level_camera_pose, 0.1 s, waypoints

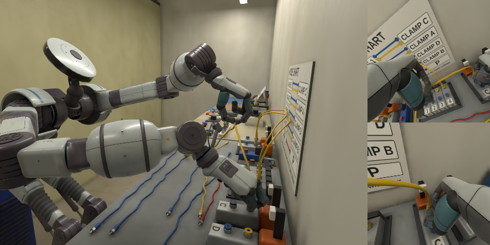R 191 358 569, 41 87 29, 59 -1 -81, 0, tips 25 43 133, 27 69 135, 9 56 78. L 181 172 756, 8 100 -1, -97 8 25, 0, tips 25 -48 134, 28 -66 137, 9 -56 79. Base. Camera 433, 0 22 98, 100 -1 0
R548589392541587529559499419000t500500500i500500500m500500500 L545543439508600499403508525000t500500500i500500500m500500500 B500500500

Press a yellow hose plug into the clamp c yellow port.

R548590392540587529559499419000t501514494i502486492 Lt501492496i502509495m500501501 B501500500
